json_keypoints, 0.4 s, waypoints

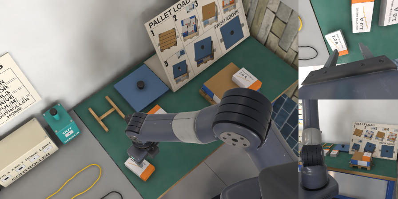R 298 390 67, 0 -1 -100, 66 -75 1, 68. Camera -82 361 1108, 49 -1 -87, -14 -99 -7
{"arm": {"points": [298.2, 390.4, 186.7, 269.5, 422.3, 66.4, 327.4, 356.7, 67.0]}}

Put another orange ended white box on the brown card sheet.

{"arm": {"points": [280.8, 423.0, 169.9, 251.6, 455.5, 49.9, 309.8, 390.1, 49.9]}}
